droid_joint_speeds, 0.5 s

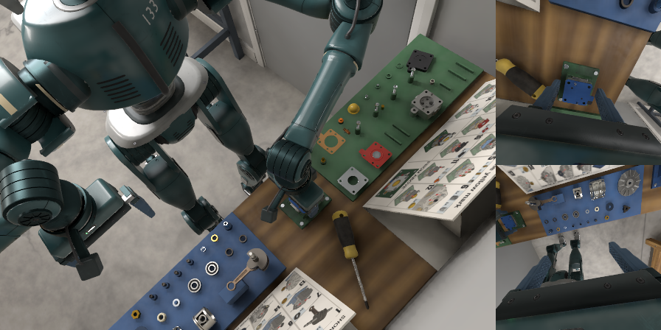R joints 96 57 -65 121 -71 114 -111, 348 -229 298, 0 0 -100, 0 -100 0, 110. L joints 81 24 -95 96 -99 82 -17, 440 58 50, 0 0 -100, -100 0 0, 67. Torso joints 478. Base. Camera 692 -94 888, -42 14 -89, 66 72 -20

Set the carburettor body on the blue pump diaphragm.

[0.00, 0.00, 0.00, 0.00, 0.00, 0.00, 0.00, 0.00, 0.08, 0.30, 0.05, 0.18, 0.07, 0.06, -0.15, 0.39, 0.000, 0.000, 0.000, 0.000]
